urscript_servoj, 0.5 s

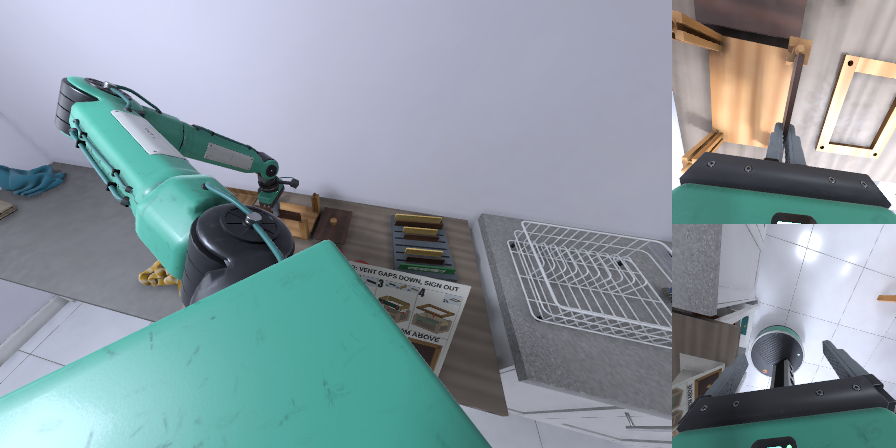R joints 76 73 -78 129 86 -91 76, 429 -330 293, 0 0 -100, -34 -94 0, 110. L joints 60 111 -102 101 95 -49 -60, 227 716 131, 0 0 -100, -73 -69 0, 5. Torso joints 821. Base. Head 58 48. Camera 94 68 750, 35 57 -75, 85 -53 0
servoj([1.3304, 1.2723, -1.3633, 2.2562, 1.5022, -1.5960, 1.3198]) # right
rq_move(0) # right
servoj([1.0427, 1.9449, -1.7754, 1.7591, 1.6537, -0.8477, -1.0500]) # left
rq_move(244) # left
set_torso([0.821])
set_base([0.000, 0.000, 0.0000])
set_head([1.0123, 0.8394])

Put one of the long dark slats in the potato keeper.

servoj([1.3303, 1.2716, -1.3634, 2.2550, 1.5023, -1.5962, 1.3193]) # right
servoj([1.0360, 1.9234, -1.7962, 1.7441, 1.6518, -0.8190, -1.0453]) # left
rq_move(255) # left
set_base([0.000, 0.000, 0.0004])
set_head([1.0105, 0.8394])
